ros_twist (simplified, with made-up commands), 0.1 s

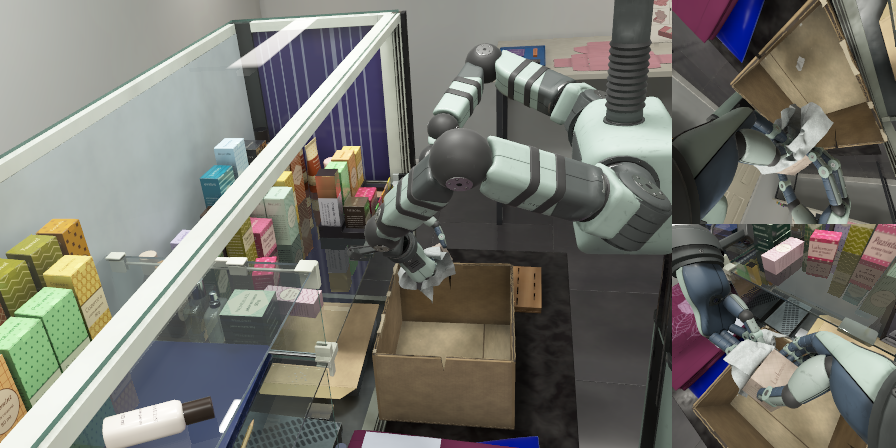R 418 -24 346, -46 58 -68, 88 19 -43, 49, tips 14 7 104, 18 69 106, 3 69 105, -10 69 102. L 437 19 345, 1 -93 -36, 57 -29 77, 0, tips 7 -40 102, 18 -38 104, 3 -47 109, -10 -38 103. Base. Camera 269 1230 1093, 24 -85 -46, -97 -21 -11

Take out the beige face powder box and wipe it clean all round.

right_twist: {linear: {x: -0.038, y: 0.016, z: 0.021}, angular: {x: -0.03, y: -0.44, z: 0.61}}
right_gripper: {position: 0.034}
right_thumb: {thumb_x: 0.000, thumb_y: 0.000, thumb_z: 0.000}
right_index: {index_x: 0.000, index_y: 0.000, index_z: 0.000}
right_middle: {middle_x: 0.000, middle_y: 0.000, middle_z: 0.000}
right_ring: {ring_x: 0.000, ring_y: 0.000, ring_z: 0.000}
left_twist: {linear: {x: -0.046, y: 0.073, z: -0.003}, angular: {x: -0.34, y: -0.07, z: -0.14}}
left_gripper: {position: 0.000}
left_thumb: {thumb_x: 0.000, thumb_y: 0.000, thumb_z: 0.000}
left_index: {index_x: 0.000, index_y: 0.000, index_z: 0.000}
left_middle: {middle_x: 0.000, middle_y: 0.000, middle_z: 0.000}
left_ring: {ring_x: 0.000, ring_y: 0.000, ring_z: 0.000}
cmd_vel: {linear: {x: 0.000, y: 0.000}, angular: {z: 0.00}}
